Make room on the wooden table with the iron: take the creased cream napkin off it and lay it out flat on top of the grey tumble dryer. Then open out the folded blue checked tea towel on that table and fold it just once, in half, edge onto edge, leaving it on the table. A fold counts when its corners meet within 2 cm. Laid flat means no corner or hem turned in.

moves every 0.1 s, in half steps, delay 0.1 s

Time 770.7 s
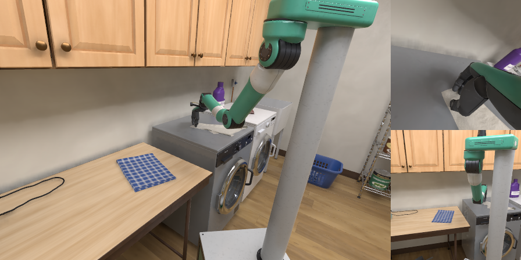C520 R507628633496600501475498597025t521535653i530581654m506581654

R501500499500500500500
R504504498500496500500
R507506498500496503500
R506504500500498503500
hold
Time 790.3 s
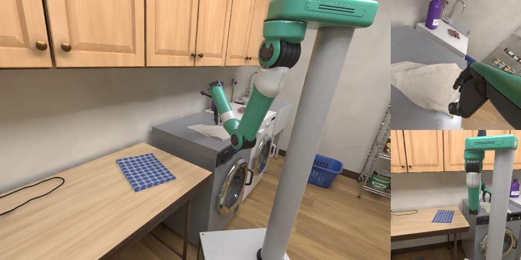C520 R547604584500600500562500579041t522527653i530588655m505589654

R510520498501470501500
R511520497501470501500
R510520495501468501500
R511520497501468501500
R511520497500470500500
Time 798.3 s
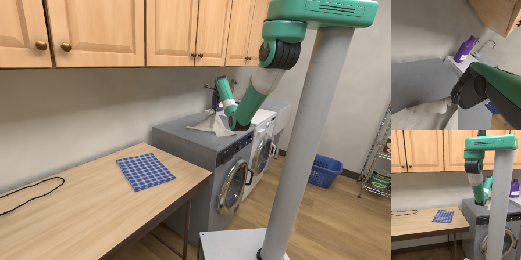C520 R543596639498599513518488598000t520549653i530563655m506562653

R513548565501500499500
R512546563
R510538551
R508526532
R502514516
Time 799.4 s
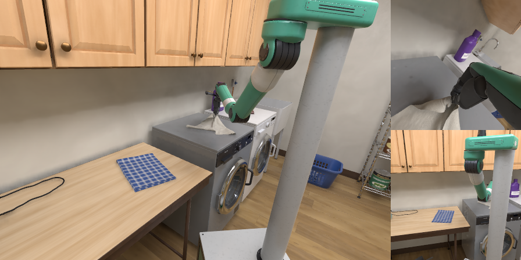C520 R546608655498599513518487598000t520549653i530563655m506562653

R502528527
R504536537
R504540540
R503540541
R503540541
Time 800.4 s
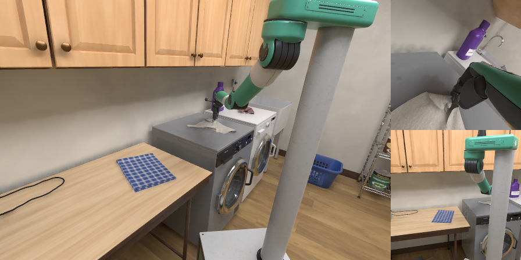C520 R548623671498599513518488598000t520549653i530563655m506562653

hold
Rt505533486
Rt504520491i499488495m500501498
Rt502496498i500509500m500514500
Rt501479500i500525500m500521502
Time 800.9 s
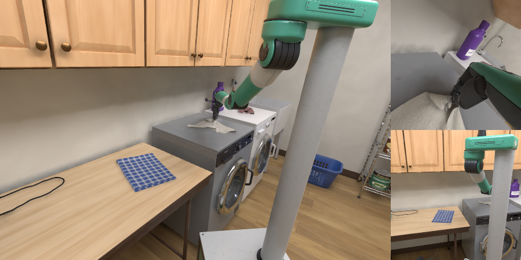C520 R548623671498599513518487598000t519549652i529565655m506565652

Rt502474501i500524500m500525502
Rt501479501i500519499
Rt500492500
Rt500499500
Ri500501500
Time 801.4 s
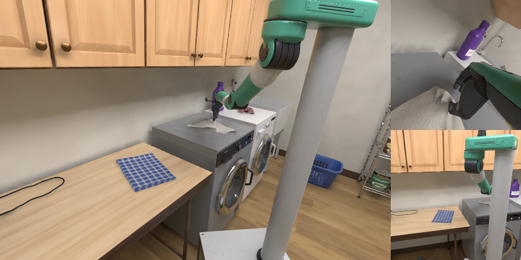C520 R548623671498599513518487598044t521525653i530590654m506590654

hold
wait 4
R500482500
R501460499
R503438491
R505428483500498500500
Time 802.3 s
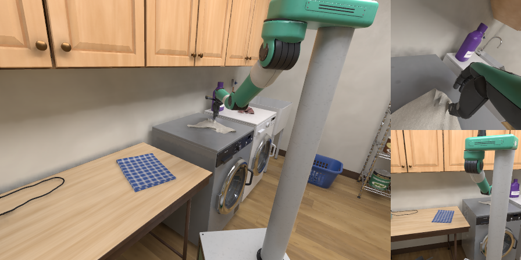C520 R548615670498599514518487598044t521525653i530591654m506590654

R505444480499488499500
R505466483496476496500
R507478481493470496500
R506478479494468497500
R508480477494468497500
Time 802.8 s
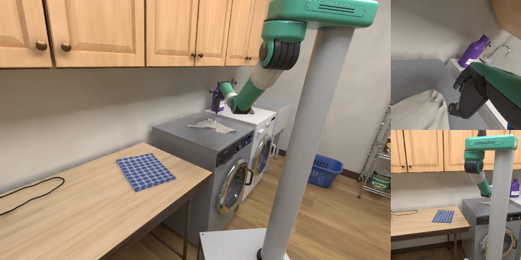C520 R550605664498599510496490599044t521525653i530590654m506590654

R508480474494468497500
R509480473493468499500
R508482471493468499500
R509482470494468497500
R509482470494468497500
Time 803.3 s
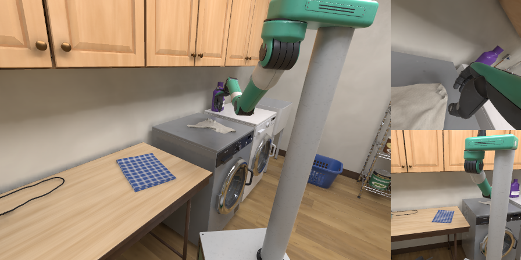C520 R552599656499600505466495594044t521525653i530590654m506590654

R509484473493468499500
R509484476493472499500
R505488480496480499500
R504492487496486499500
R503496494
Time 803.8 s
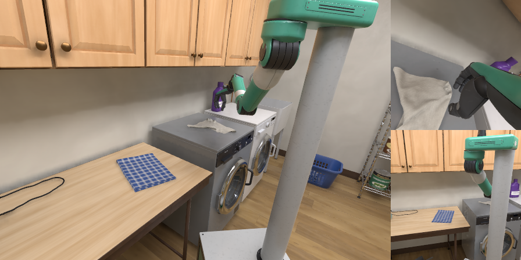C520 R553596650500600501445499583044t521525653i530590654m506590654

hold
R500500500500500500500
hold
Rt500497500i500503500m500503500
R494504500500508500500
R490510502500516500500
R487516502500522500500
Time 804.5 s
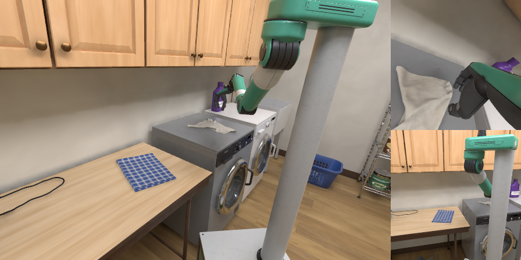C520 R553596650500600500448500585049t521523653i530593654m506593654

R485518505500530500500
R480520503501532501500
R480520503501534501500
R480522503500534500500
R482522505500534500500
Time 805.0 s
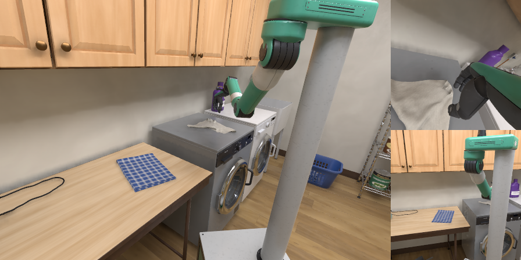C520 R548602651499600500475500597050t521523653i530593654m506593654

R482522505501534501500
R480522503500532500500
R480522503501532499500
R482520505503534500500
R480522503500534500500
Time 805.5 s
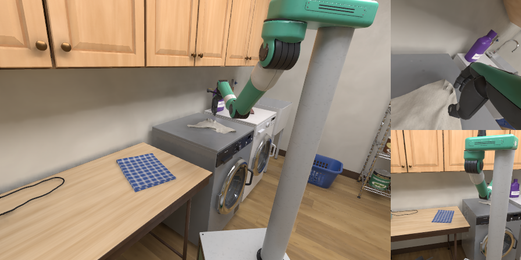C520 R543608652499600501507499600050t521523653i530593654m506593654

R479520505500532500500
R482520505500534500500
R483520503500534500500
R483520503501532501500
R483520503503532500500
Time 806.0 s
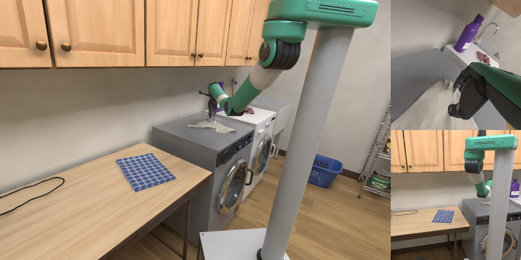C520 R538614654498600501539500592050t521523653i530593654m506593654

R484528502500528500500
R486536503500520500500
R493546502500510500500
R496546499
R499538499
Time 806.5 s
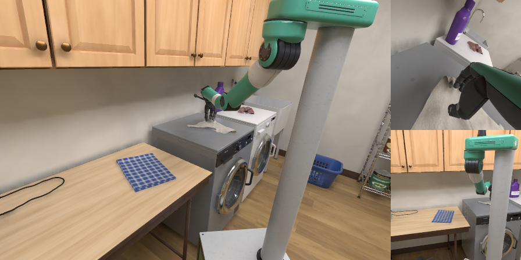C520 R535624654498600501556500583050t521523653i530593654m506593654

R500524500
R500512500
hold
R500500500
hold
R500500497
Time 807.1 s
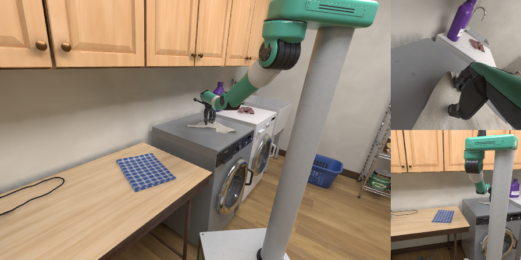C520 R535629654498600502556500583050t521523653i530593654m506593654

R501502482
R502504463500502500500
R503506450
R504508443500502500500
R503510439499504499500
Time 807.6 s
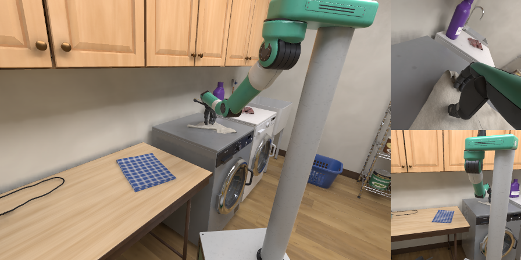C520 R535629644497600503557499582049t522523653i530593654m506593654

R503512439
R504512438499502499500
R505512436499502499500
R504512438499502499500t498497501m500500501
R504512438499502499500t498496501
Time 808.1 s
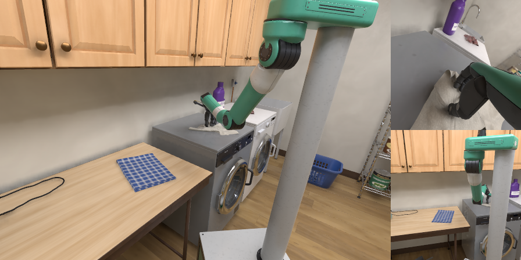C520 R535629628498600503559499581047t523525653i530593654m506593654

R502514436499502499500
R502514436496504499500t498495500
R504514435
R505512436499502499500
R504512438499502499500t498497500
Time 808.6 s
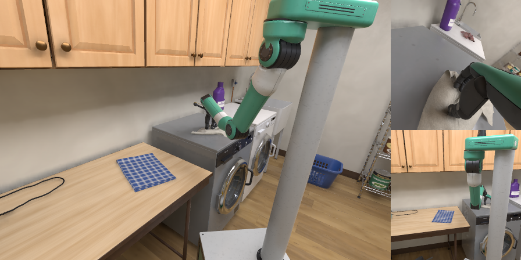C520 R536629612498600503561499579050t522522653i530593654m506593654

R504512438m500501500
R502512436497504500500
R502512436
R504512438499502499500m500501501
R504512438497502497500
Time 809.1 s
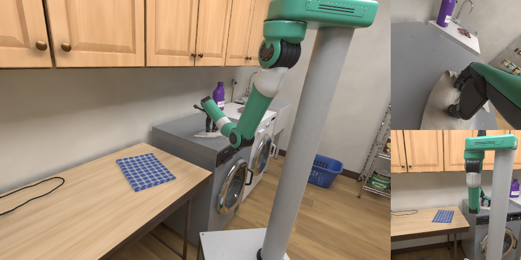C520 R536629595498600503563499578050t521523653i530593654m506593654

R504512438497502497500
R504512438499504499500t499497501
R502512436
R504512438497502500500
R505512436497502500500
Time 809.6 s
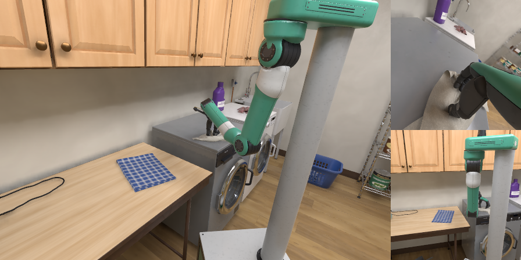C520 R537629579498600503565499576050t521523654i530593654m506594655

R504512438
R504512438499502499500
R504512438497504497500m500499500
R503510445
R502510458499502499500t498497500
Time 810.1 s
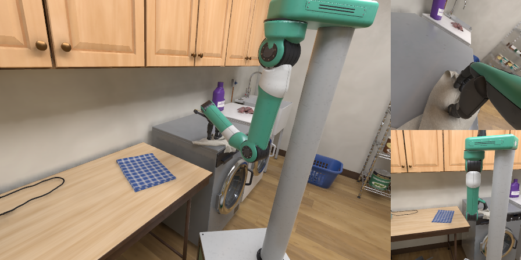C520 R537629563498600503567499575050t522523654i530593654m506593655

R501510476
hold
Rm499500500
hold
Rm499501500
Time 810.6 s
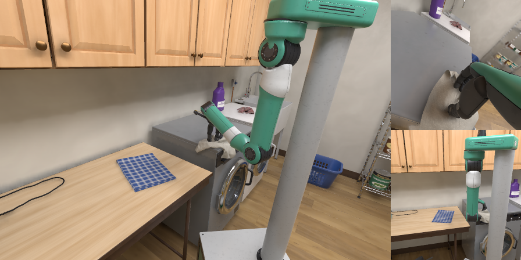C520 R537629561498600503567500574049t522523653i530593654m505593654

Rt498497499
hold
Rt497497500m500501501
hold
Rt500502500i500499500
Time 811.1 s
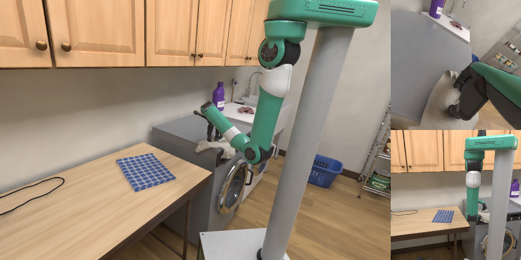C520 R537629560498600503567499574051t521522653i530593654m505593654

Rt501507500i500496500m501499500
Rt501510499i500494499m501497499
Rt501508500m500497500
Rt500505500i500498500
Rt500503500
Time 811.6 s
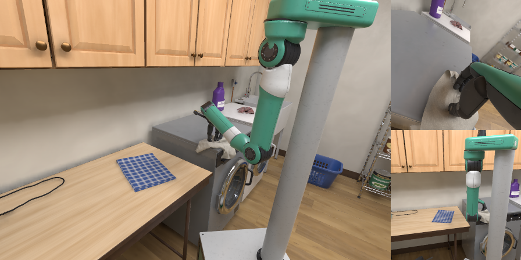C520 R537629560498600502567500574042t522527653i530588654m506590654

Rt500502500
hold
Rt500501500m500499500
Ri500501500
hold
R505508491
R508508480501504499500
R511508474500506497500t499500500
R511508474499504499500
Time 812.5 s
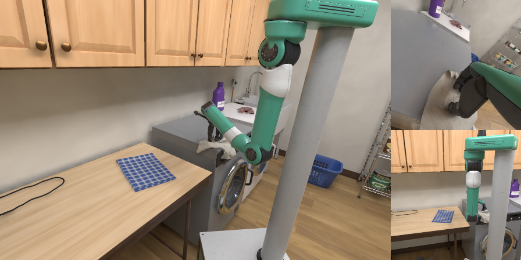C520 R538629558498600502568500573040t523529653i530589654m506589654

R511508474499504499500
R509508473500504497500
R508510474501504499500
R509510476500504500500
R507510484
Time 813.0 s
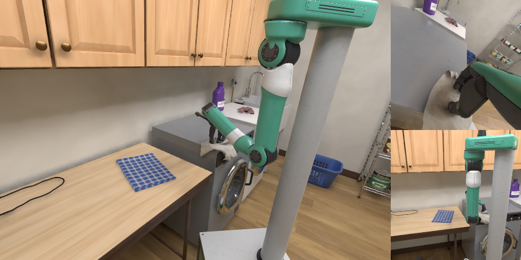C520 R540629551498600503571500570038t524530653i530589654m506589654

hold
Rm500501501
hold
hold
hold
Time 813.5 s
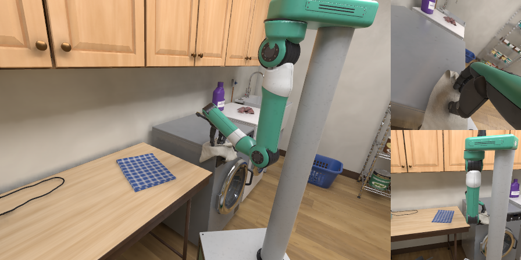C520 R541629550498600503572500570038t524529653i530589654m506588654

hold
hold
hold
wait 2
R501510499
R500508506
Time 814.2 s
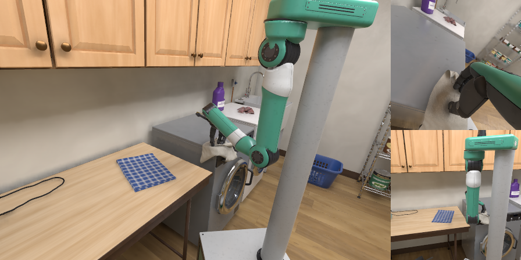C520 R541629550498600503572500570038t524529653i530589654m506588654

R498508514
R498508520
R496508524
R494506533
R493506540
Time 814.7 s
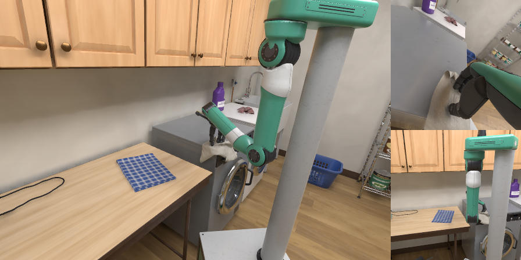C520 R540629556498600502572500570042t520526653i530589654m506588654

R492506550501498499500
R492506555501496499500
R490506560501496499500
R490506560501496499500
R490506560501496499500
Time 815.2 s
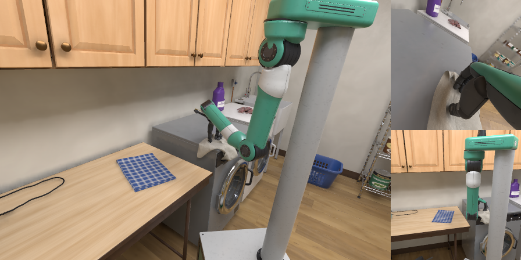C520 R538629570498600501569500572042t520526653i530589654m506588654

R490506560503496500500
R490506560503496500500
R492506558
R492506558503498500500
R490506560503496500500
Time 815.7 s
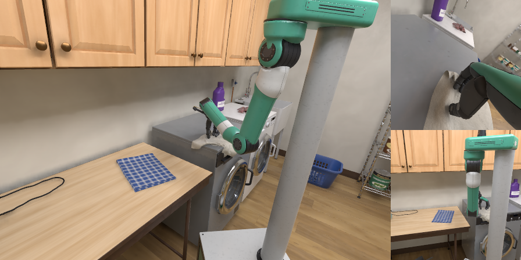C520 R536629586498600502567500574042t520526653i530589654m506588654

R490506560501496499500
R492506558500496500500
R490506560503496500500
R492506558503496500500
R492506558
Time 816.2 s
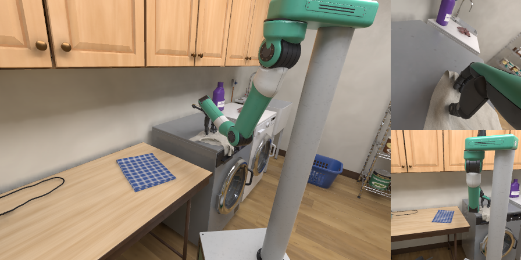C520 R533629603498600501564500577042t520526653i530589654m506588654

R490506560503496500500
R490506560
R492506558500496500500
R492506558500496500500
R492506558503496500500
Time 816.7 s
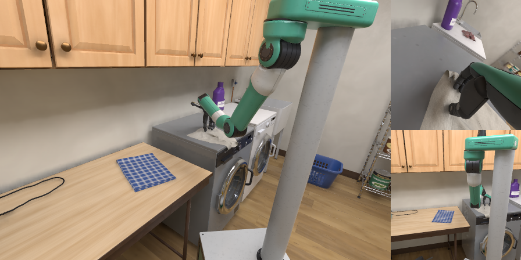C520 R531629619498600501561501579042t521526653i530588654m506588654

R492506558503496500500
R492506558
R492506558503496500500
R492506558
R492506558501496501500
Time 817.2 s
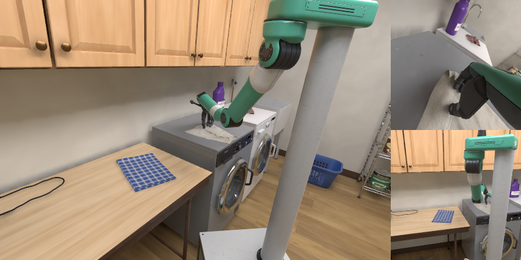C520 R529629635498600501558500581042t520526653i530589654m506588654

R492506558
R493506551501496499500
R493506540
R496506524
hold
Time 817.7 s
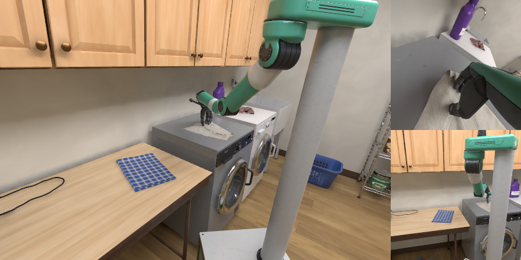C520 R527629647498600501556500583042t521526653i530589654m506588654

hold
hold
R500490500t501500500
R500470497t501498500i500503500m500504500
R495446490t500495500i500506500m500506500
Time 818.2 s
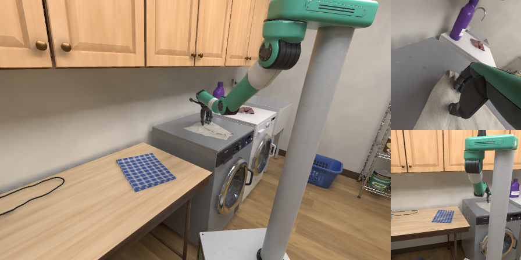C520 R527626647498600501556500583043t521526653i530589654m506590654

R490434479t500494500i500507500m500507500
R476436461500508500500
R466446443499516499500m500502500
R461458430499516499500
R460462426499516499500
